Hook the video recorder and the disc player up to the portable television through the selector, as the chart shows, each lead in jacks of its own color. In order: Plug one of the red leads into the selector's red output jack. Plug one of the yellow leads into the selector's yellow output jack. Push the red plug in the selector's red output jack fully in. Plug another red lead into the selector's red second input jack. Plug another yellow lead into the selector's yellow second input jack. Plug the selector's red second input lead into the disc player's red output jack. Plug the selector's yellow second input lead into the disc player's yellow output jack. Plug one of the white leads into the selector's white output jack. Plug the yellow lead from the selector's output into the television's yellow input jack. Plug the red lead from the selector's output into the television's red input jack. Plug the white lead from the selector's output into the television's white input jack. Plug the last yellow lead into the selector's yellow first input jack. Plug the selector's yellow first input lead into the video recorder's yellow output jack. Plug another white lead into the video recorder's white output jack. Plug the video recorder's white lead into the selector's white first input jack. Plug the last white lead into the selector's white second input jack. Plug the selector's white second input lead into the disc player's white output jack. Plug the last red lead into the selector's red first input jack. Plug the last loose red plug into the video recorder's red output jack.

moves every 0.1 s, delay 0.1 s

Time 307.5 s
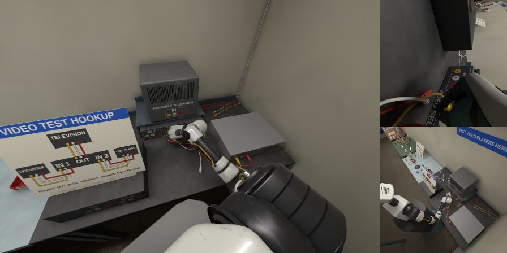C546 R478655377484577562403500474000t515542624i519551625m507545563r490543556l478541551e552628290 E462545

hold
R500498498499498499500t501512495i500487495
R500498498497495498500t501505497i499494497m500499503r500498502l500499501
R500497498495493497500t500494500i498506500m500498507r500499504l500499503
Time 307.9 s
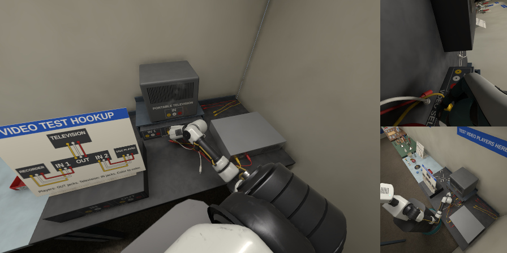C546 R478655377483578561404501472000t515542624i517551626m507545563r490543556l478541551e552628291 E462545

R500498498494491497500t501488500i498516501m500499507r500498509l500499505
R500498498493489497500i498513500m500500506l501499504
R500498498493488496500m500501504
R500497497493488496500m500500502r500500502l500500502
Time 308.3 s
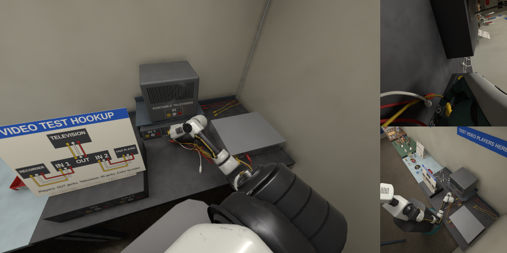C546 R478655376479583551408502460009t515530624i515564625m507544571r490541565l478540556e552625296 E462545

R500497497492488496500i500501500m500500502l500500502
R500497497492489496500
R500498497492489496500l500500502
R500499497493490496500
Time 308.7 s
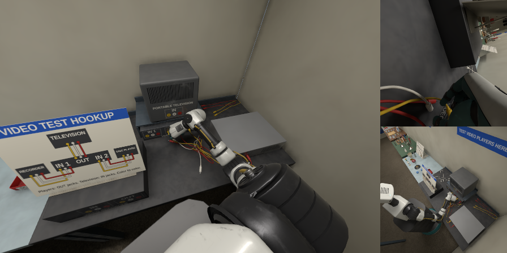C546 R478655374477589539416502446011t516529624i515565625m507544574r490541566l478540558e549622304 E462545

R499498497494491497500
R499498498496493497500l501499500
R500498498497495498500
hold
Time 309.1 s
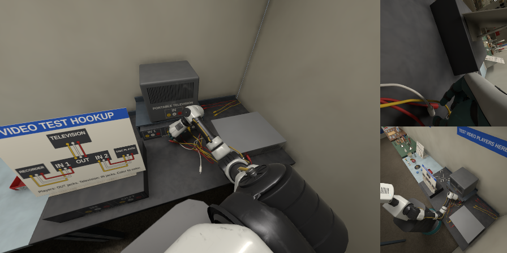C546 R478655373477593530423501436011t516529624i515565625m507544574r490541566l479539559e544620308 E462545

hold
hold
hold
hold
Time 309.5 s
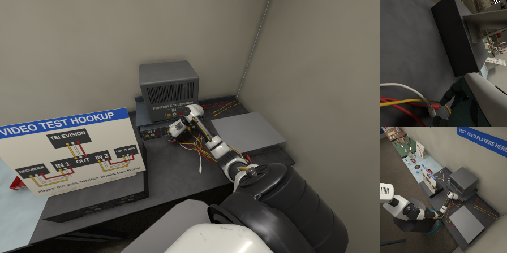C546 R478655373477593528424501435011t516529624i515565625m507544574r490541566l479539559e543619309 E462545

hold
R499499500499499499500t500502500i500498500
R498500501498498498500t500503499i501496499
R497501503498497498500t500501500i500499500
R496502504498496497500t500503499i500497499
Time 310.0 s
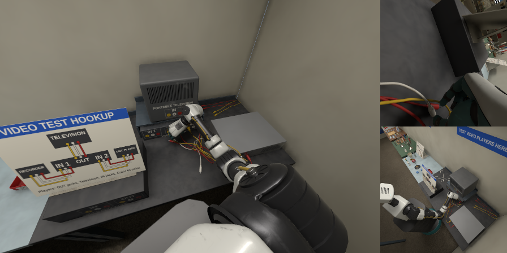C546 R478655374478594527425501434008t516530624i516563625m507544574r490541566l479539559e541619310 E462545

R496503505497496497500t500507498i501493498m500500497r500500497l500501498
R496503504497497497500t499498501i499502501m500500501r500499500l500500501
R497505501498498498500t500500501i500499500m499500500l500500501
R498506497499498498500t499496501i499504501m499500502r500500502
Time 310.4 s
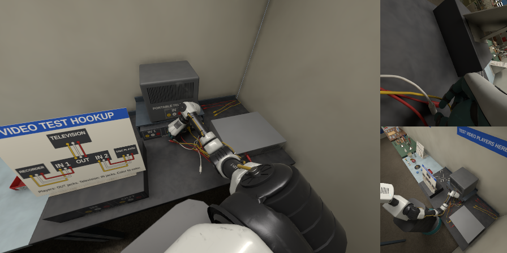C546 R477657376480595522428501431002t515534623i516559624m507544573r490540564l479539558e534617313 E462545

R500506496i500503501m500500501
R500506495i499504501
R500506494i499504501
R500505494
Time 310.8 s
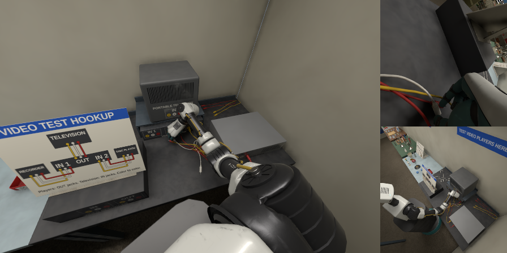C546 R477660375481596521429501429007t515531624i515562625m506544574r490540566l479539560e532617313 E462545

R501503495
R502502496500500500500
Ri500502500
hold
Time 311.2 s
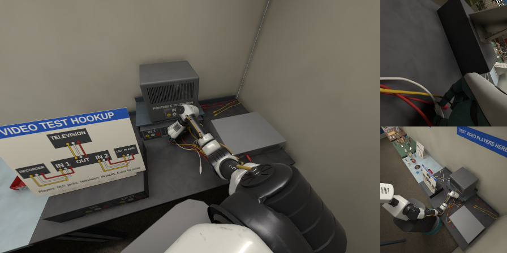C546 R477661374481596521429501429008t515531624i515564626m506544575r490540566l479539560e533618312 E462545

hold
hold
R502499499
R504498500
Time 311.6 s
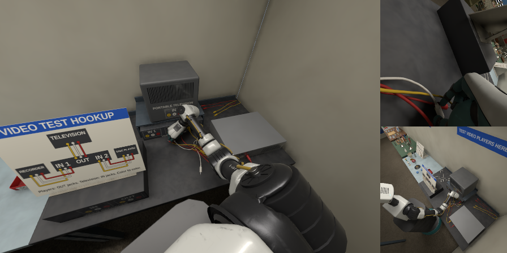C546 R477662374480596521429501429009t515530624i515564625m506544575r490540566l479539560e533618312 E462545

R506498501i500501500
R506498502
R506499503i500500501
R506500503t501500501
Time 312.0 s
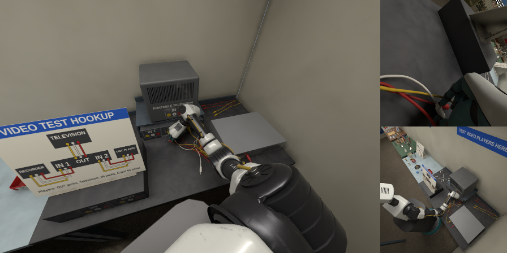C546 R479661374481596520429501429009t514531624i515564625m506544575r490540566l479539560e535618312 E462545

R505502502i500498500
R504503501t501498501
R503505500t501497501i501495499
R503506500t501496501i501496499
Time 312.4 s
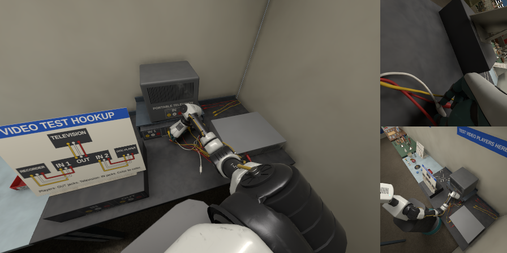C546 R480661376480596521429501429008t515533624i515566626m506544575r490540566l479539560e536617314 E462545

Ri501496499
Rt501497500
Rt502497500
hold
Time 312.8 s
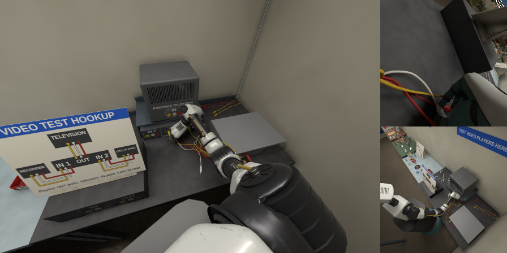C546 R481663376481596521429501429007t514532625i516562625m506544575r490540566l479539560e536617313 E462545

Rt502496501
hold
Rt502495501i499500500
Rt503496500
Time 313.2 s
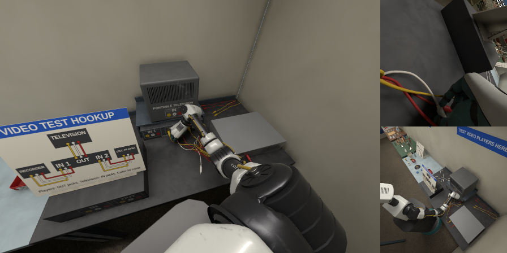C546 R481663376481596521429501429007t514531624i516562625m506544575r490540566l479539560e536617313 E462545

R500499499
R499498499i500501500
R498497499
R499497499
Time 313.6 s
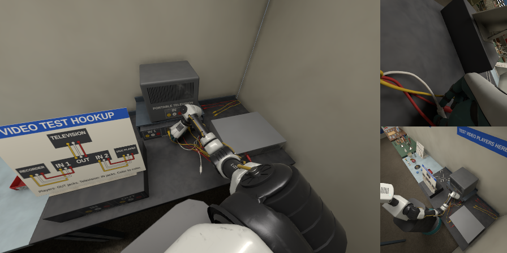C546 R481663375481596521429501429007t515531624i515562625m506544575r490540566l479539560e536617313 E462545

Rt502496501
Ri499501500
hold
Rt501497501
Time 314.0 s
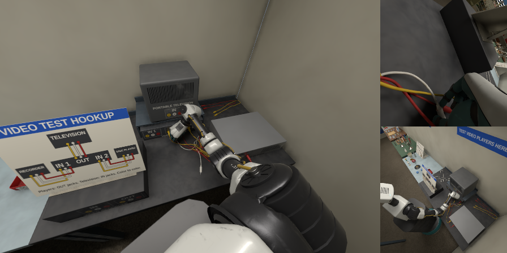C546 R480662375481596521429501429009t516530624i515563625m506544575r490540566l479539560e535617313 E462545

hold
Rt501496501i499503501
R501495499
R500491499501500501500i499503500
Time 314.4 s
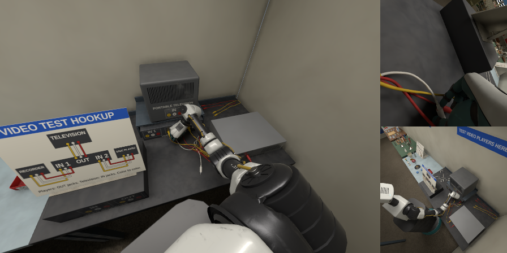C546 R480662375481596521429501429010t516529625i515563625m506544575r490540566l479539560e535617313 E462545

R500487498502501502500
R500483497502501503500t500497500i500500499
R502481494503499505500i500499500
R504481491505496506500
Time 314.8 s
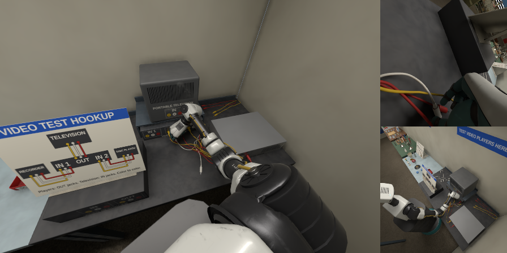C546 R480659374479595522429501430012t516528625i515565625m506544575r490540566l479539560e538617312 E462545

R508487487506494507500t499501499
R510492486506492508500t499503499
R512496485506491509500
R512497486506491509500
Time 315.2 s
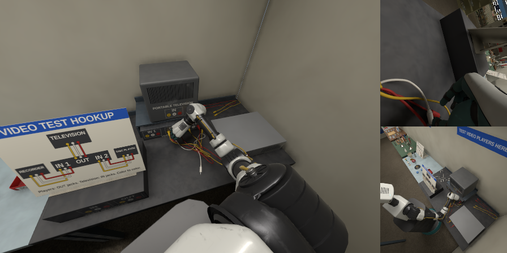C546 R482654371469591527434500425012t515527624i515565626m506544575r490540566l479539560e549617310 E462545

R511498487506492508500
R509498489505493506500
R507498490504494505500
R505498493503496504500
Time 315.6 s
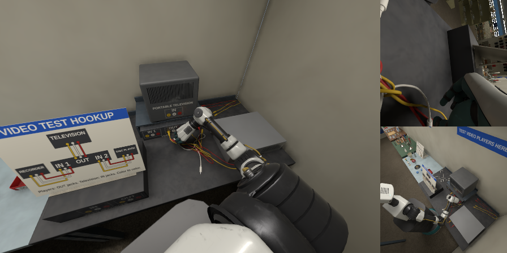C546 R486653366456585530443500418011t515528624i515565626m506544575r490540566l479539560e560615307 E462545

R502498496
hold
R499498499500499500500
hold
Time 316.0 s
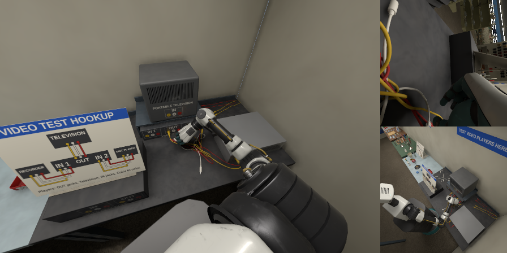C546 R487653365452582531446500416011t515528624i515565626m506544575r490540566l479539560e564614306 E462545

hold
R501500497501501501500
R503502494501503501500
R505504490502504502500
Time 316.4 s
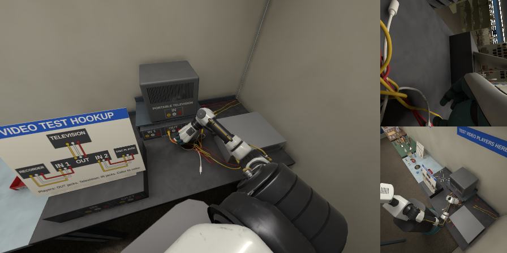C546 R488653364452582531446500416011t515528624i515565626m506544575r490540566l479539560e567613305 E462545

R505505489502505503500
R505507488502505503500
R505509488502505503500
R504511490502503503500
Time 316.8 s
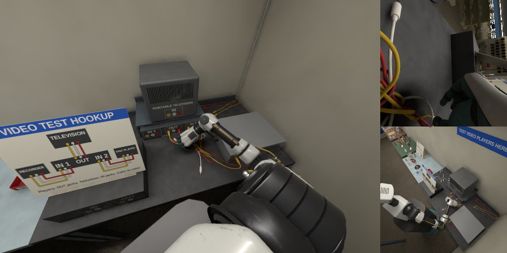C546 R489655361451580536441500419011t515528624i515565626m506544575r490540566l479539560e572612302 E462545

R503513494502502502500
R501513498
R500511500
R499507500
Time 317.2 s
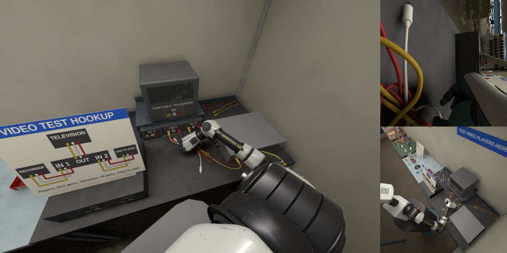C546 R491660359450577540438501421011t515528624i515565626m506544575r490540566l479539560e576612298 E462545

R499504500
hold
hold
hold
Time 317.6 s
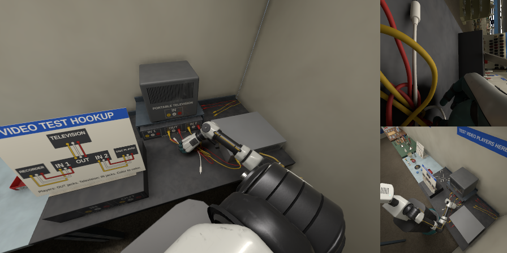C546 R491663359450577539438500421011t515528624i515565626m506544575r490540566l479539560e574614298 E462545

hold
R499500499t500504500i501494500
R499501499
R499501499i501494500
Rt500503500i501494500
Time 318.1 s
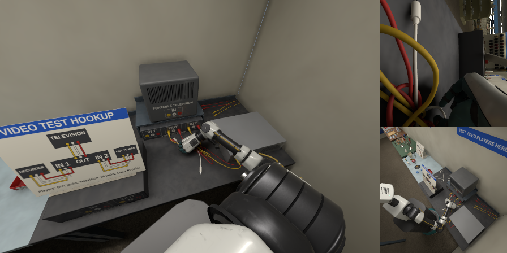C546 R491663359450577539438500421006t515531624i516560626m506544575r490540566l479539560e574614298 E462545

Rt500503500i500494500
Rt500504500i500494499
Rt500504500i501494499
Rt500504500i501495499
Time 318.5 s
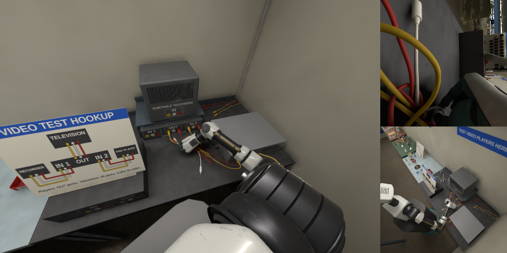C546 R491664359450577539438501421000t515535624i516553626m506544575r490540566l479539560e574614297 E462545

Rt500504500
Rt500504500i501496499
Rt499505500i500497499
Rt499505500
